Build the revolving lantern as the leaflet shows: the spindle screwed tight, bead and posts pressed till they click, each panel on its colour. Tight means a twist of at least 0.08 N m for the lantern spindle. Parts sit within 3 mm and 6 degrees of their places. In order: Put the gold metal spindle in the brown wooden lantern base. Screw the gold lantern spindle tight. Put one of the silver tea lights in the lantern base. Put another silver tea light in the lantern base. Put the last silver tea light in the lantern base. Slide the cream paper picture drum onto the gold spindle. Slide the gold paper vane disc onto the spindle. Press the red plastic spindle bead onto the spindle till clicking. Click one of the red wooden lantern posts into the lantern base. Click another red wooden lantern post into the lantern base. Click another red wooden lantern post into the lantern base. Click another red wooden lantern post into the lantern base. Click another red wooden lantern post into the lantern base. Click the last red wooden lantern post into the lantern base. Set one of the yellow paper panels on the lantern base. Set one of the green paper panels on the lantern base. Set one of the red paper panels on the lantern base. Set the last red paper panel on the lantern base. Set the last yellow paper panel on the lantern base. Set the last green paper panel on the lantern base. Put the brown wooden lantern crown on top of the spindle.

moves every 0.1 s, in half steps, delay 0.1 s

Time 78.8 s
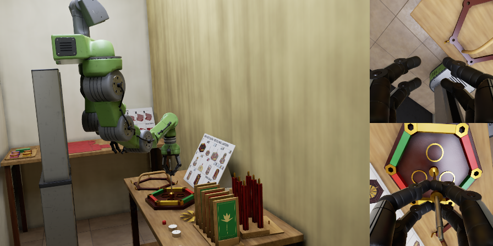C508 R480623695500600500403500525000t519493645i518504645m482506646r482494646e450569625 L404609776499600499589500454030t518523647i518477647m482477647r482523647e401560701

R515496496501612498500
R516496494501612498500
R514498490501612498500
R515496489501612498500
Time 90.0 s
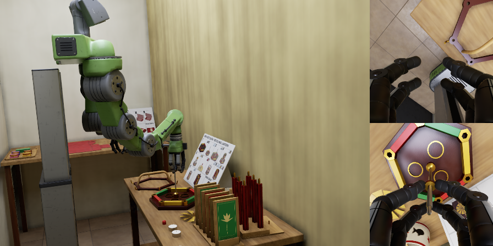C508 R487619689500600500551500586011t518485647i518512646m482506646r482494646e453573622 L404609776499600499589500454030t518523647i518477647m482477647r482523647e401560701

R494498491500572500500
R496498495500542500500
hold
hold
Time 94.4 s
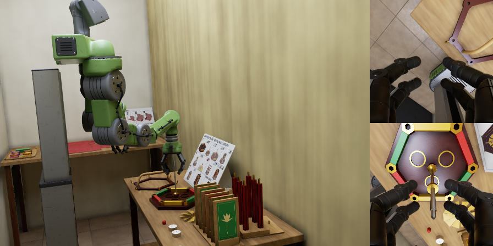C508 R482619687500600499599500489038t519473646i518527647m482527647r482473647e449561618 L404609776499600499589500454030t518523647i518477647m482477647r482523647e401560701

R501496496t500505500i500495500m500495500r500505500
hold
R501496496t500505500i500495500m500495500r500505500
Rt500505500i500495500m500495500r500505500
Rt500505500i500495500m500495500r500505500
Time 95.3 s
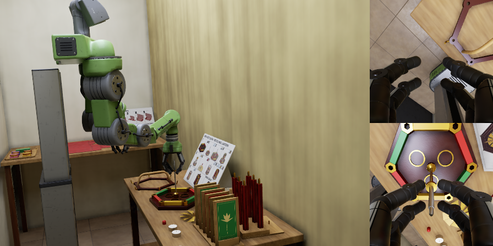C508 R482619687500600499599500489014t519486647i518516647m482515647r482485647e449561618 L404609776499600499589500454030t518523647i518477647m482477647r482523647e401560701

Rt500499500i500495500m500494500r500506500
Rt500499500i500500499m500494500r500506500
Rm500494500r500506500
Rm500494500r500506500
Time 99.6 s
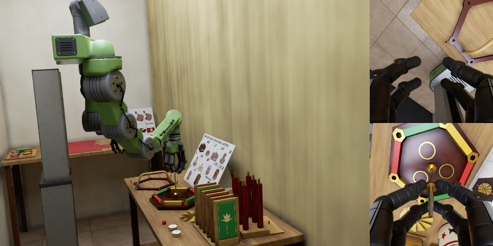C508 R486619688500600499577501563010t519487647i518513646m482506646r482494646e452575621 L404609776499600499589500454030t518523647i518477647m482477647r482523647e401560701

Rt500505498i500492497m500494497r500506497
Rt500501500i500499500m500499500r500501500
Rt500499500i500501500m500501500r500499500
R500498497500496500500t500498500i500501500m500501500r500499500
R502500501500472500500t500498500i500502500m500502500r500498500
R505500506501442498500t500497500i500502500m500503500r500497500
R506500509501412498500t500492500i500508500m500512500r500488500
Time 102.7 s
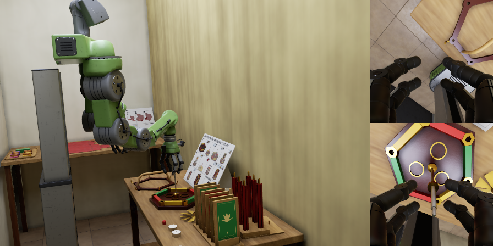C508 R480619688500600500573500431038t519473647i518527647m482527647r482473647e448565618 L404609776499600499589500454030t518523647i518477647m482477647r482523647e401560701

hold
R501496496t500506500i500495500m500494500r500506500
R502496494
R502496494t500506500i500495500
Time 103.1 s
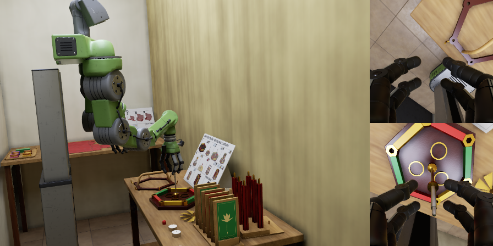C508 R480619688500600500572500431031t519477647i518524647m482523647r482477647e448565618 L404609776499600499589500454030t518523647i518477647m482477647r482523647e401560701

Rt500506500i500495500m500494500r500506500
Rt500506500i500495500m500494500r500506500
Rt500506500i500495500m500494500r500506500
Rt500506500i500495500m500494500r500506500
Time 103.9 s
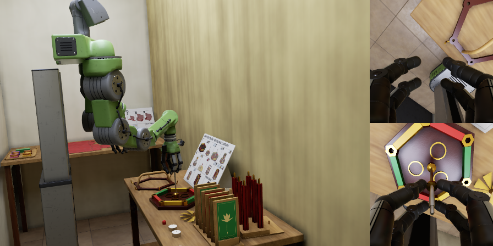C508 R480619688500600500572500431013t519486648i518515647m482510647r482490647e448565618 L404609776499600499589500454030t518523647i518477647m482477647r482523647e401560701

Rt500503499i500498499m500496499r500504499
Rt500507497i500492497m500495497r500505497
Rt500506498
Ri500493498m500497498r500503498
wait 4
R498498499500504500500
R496500502500528500500
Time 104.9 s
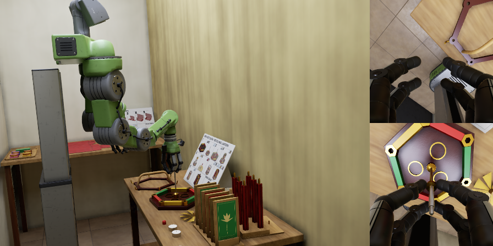C508 R480619688500600500572500431011t519487647i518514647m482507646r482493646e448565618 L404609776499600499589500454030t518523647i518477647m482477647r482523647e401560701

R492500504500558500500
R493500507500586500500
R494500513500606500500t500506498i500492497m500496498r500504498
R495498514500614500500m500495498r500505498
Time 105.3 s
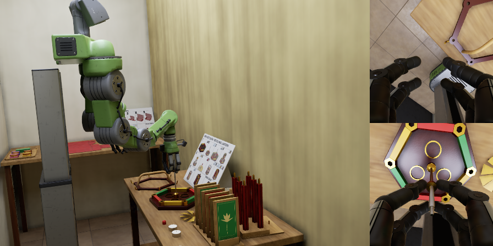C508 R479619690499600500531500405011t519487647i518514647m482507646r482493646e448566620 L404609776499600499589500454030t518523647i518477647m482477647r482523647e401560701

R498498513500614500500i500491497
R502498514500616500500m500495498r500505498
R507498515501616498500
R508498513501616498500
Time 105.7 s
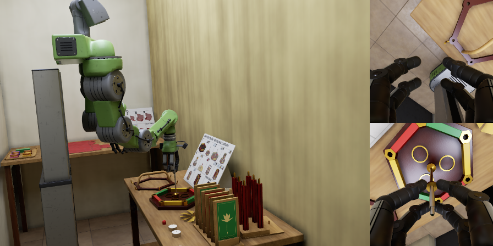C508 R479619693499600500448499414011t519487647i518515647m482506646r482494646e450568624 L404609776499600499589500454030t518523647i518477647m482477647r482523647e401560701

R510498510500616500500
R513498506500616500500
R515496503501616498500
R514496500501616498500
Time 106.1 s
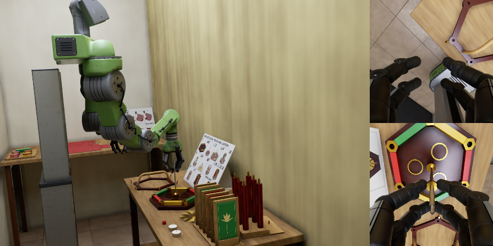C508 R482619695500600500401500483011t519487647i518514647m482506646r482494646e451568626 L404609776499600499589500454030t518523647i518477647m482477647r482523647e401560701

R514498498500616500500
R513496495500616500500
R512496489501616498500
R510498485501616498500t500508497i500493497
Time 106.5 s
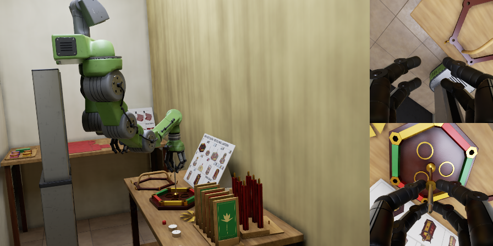C508 R486619695500600499423500563011t519486648i518513647m482506646r482494646e453570626 L404609776499600499589500454030t518523647i518477647m482477647r482523647e401560701

R507498483500616500500
R503498482500616500500
R500498483501614498500
R499500484501596498500
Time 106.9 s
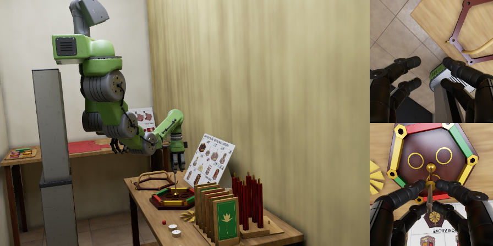C508 R487619691500600499497501600011t519486648i518513646m482506646r482494646e453572624 L404609776499600499589500454030t518523647i518477647m482477647r482523647e401560701

R498500486500574500500
R499500492500544500500
hold
hold
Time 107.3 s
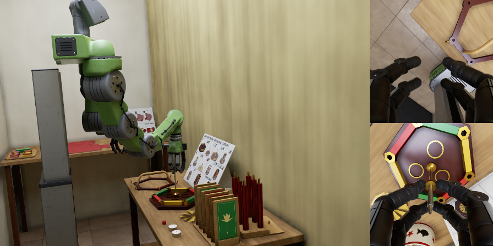C508 R487619689500600499542500591011t519486648i518513646m482506646r482494646e453574622 L404609776499600499589500454030t518523647i518477647m482477647r482523647e401560701

hold
R498496499t500512495i500488496m500490496r500510496
R497494498t500517492i500482492m500484491r500516491
Rt500517492i500481492m500483491r500517491
R498496499500502500500i500480491
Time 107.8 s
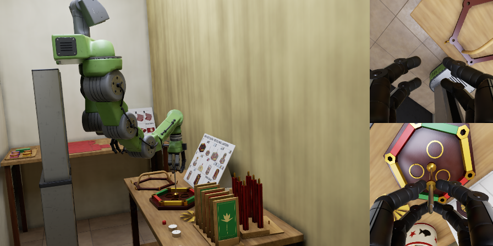C508 R487619689500600499542501591010t518487647i518513647m482505645r482495645e453574622 L404609776499600499589500454030t518523647i518477647m482477647r482523647e401560701

R497496498500512500500
R495496497503524500500
R495496494503538500500
R493496493500546500500
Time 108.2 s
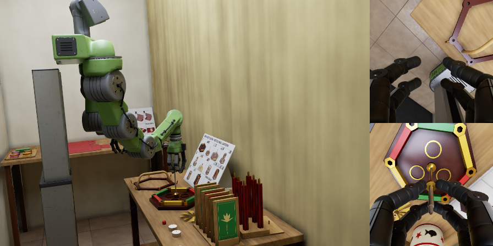C508 R487619688500600500557500582010t518487647i518513647m482505645r482495645e452575621 L404609776499600499589500454030t518523647i518477647m482477647r482523647e401560701

R493496493500542500500
R493496495500534500500
R495496497500518500500
R498496496500506500500
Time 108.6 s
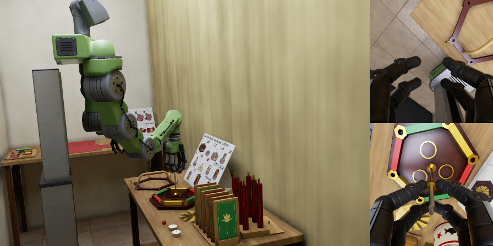C508 R486619688500600499575500566010t518488647i518513647m482505645r482495645e452575621 L404609776499600499589500454030t518523647i518477647m482477647r482523647e401560701

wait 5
R500494497
hold
hold
R497496498502508501500
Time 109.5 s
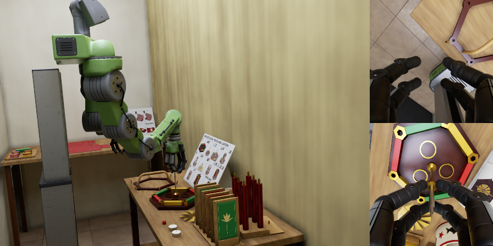C508 R486619688500600499575500566010t518488647i518514647m482505645r482495645e452575621 L404609776499600499589500454030t518523647i518477647m482477647r482523647e401560701

R495496497502518501500
R496496495500528500500
R495496494500534500500i499479491
R493496495501530498500i499479491
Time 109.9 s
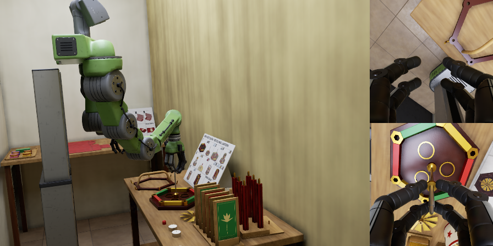C508 R485619687500600499586501551010t518488647i518514647m482505645r482495645e451576621 L404609776499600499589500454030t518523647i518477647m482477647r482523647e401560701

R495496497501522498500i499479491
R498496496502512501500i499479490
Ri499479490
R500496497500502500500i499479490
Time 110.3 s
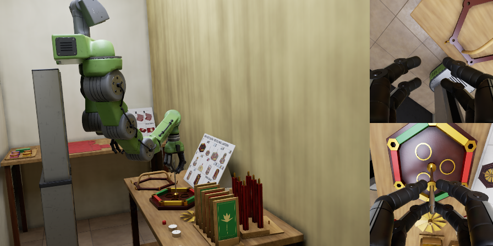C508 R485619687500600500591500542010t518488647i518514647m482505645r482495645e451576620 L404609776499600499589500454030t518523647i518477647m482477647r482523647e401560701

Ri499479490
Ri498479490
Rt500511495i499484493m500487494r500513494
Rt500504498i500494498m500496498r500504498
R498496496t500499500i500501500m500501500r500499500
Rt500499500m500501500r500499500
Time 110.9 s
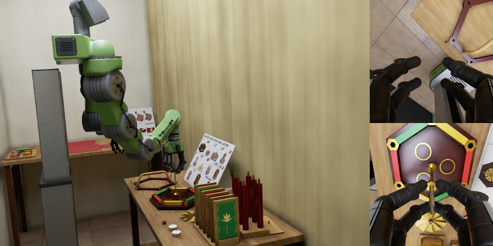C508 R485618687500600499591500541011t518487647i518514647m482506645r482494645e451576620 L404609776499600499589500454030t518523647i518477647m482477647r482523647e401560701

R498498496500496500500t500499500i500502500m500502500r500498500
R501500498500472500500t500498500i500502500m500502500r500498500
R505500503502442501500t500495499i500505499m500507500r500493500
R508500510502412501500t500490500i500510499m500514501r500486501
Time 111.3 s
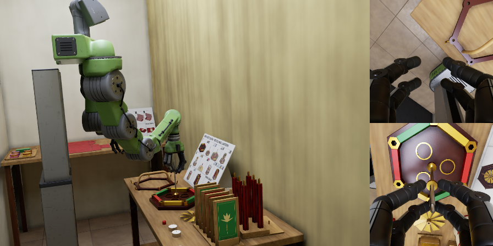C508 R485618687500600499584500554017t518485647i518517647m482509645r482491645e452576621 L404609776499600499589500454030t518523647i518477647m482477647r482523647e401560701

R508500513500394500500t500489500i500511499m500517501r500483501
R505500513500386500500i500507500
R505500513500384500500
R501498516501382498500m500503500r500497500
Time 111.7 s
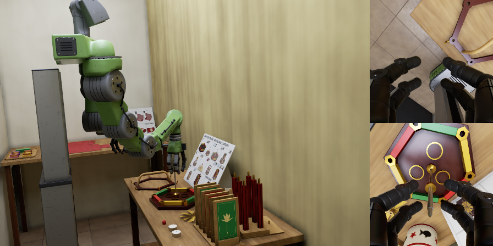C508 R487619691500600499522501598038t518473647i518527647m482525646r482475647e453572624 L404609776499600499589500454030t518523647i518477647m482477647r482523647e401560701

R498500513501384498500
R494500513502384501500
R489500512500384500500
R486498510500384500500
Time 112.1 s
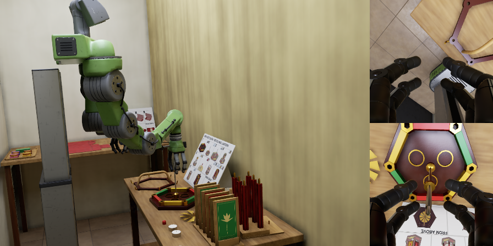C508 R486619694500600500440500580039t518473647i518527647m482527647r482473647e453570626 L404609776499600499589500454030t518523647i518477647m482477647r482523647e401560701

R481498506500384500500
R482496502500384500500
R481496499500384500500
R482498495502384501500
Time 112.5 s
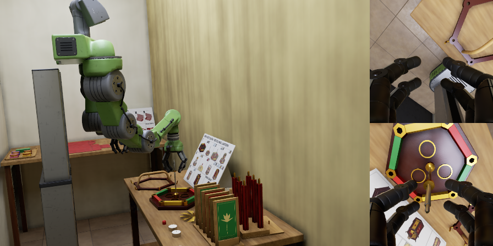C508 R483619696500600500400500506039t518473647i518527647m482527647r482473647e451569626 L404609776499600499589500454030t518523647i518477647m482477647r482523647e401560701

R481498492502384501500
R484498489500384500500
R488498486500384500500
R490498483500384500500
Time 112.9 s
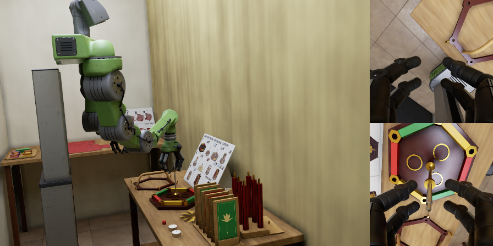C508 R479619694500600500431500428039t518473647i518527647m482527647r482473647e449568624 L404609776499600499589500454030t518523647i518477647m482477647r482523647e401560701

R494498481500384500500
R498498479500382500500
R501500481500384500500
R503500482500384500500
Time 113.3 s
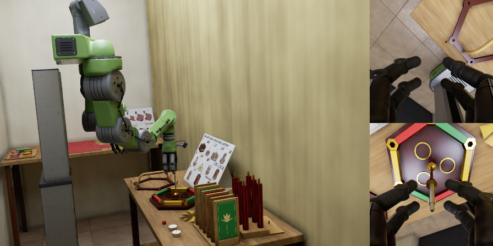C508 R478619690500600500510500401039t518473647i518527647m482527647r482473647e448567620 L404609776499600499589500454030t518523647i518477647m482477647r482523647e401560701

R504500483500384500500
R509500484500384500500
R512498486500386500500
R512498489500404500500
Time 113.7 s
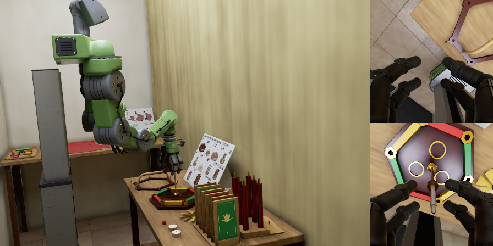C508 R480619687500600499582500443039t518473647i518527647m482527647r482473647e448565618 L404609776499600499589500454030t518523647i518477647m482477647r482523647e401560701

R510498492500426500500
R505500496500458500500
R501498498500484500500
hold
